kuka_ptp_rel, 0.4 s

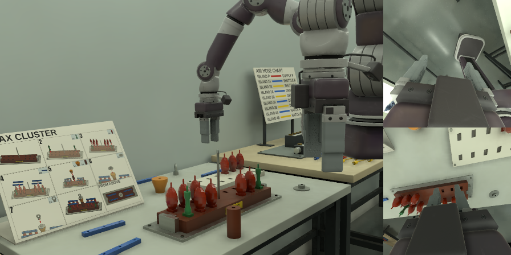R joints 18 18 32 100 1 31 22, 404 -296 1018, 0 1 -100, -66 -75 -1, 37. L joints 51 0 24 120 1 36 -52, 240 409 1093, 1 -1 -100, 0 -100 1, 94. Torso joints 804. Base. Camera 425 1041 1222, 3 -99 -12, -100 -3 -3

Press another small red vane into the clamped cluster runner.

R: PTP_REL {A1 14.10, A2 3.97, A3 -1.07, A4 -4.33, A5 -0.15, A6 1.45, A7 -13.97}
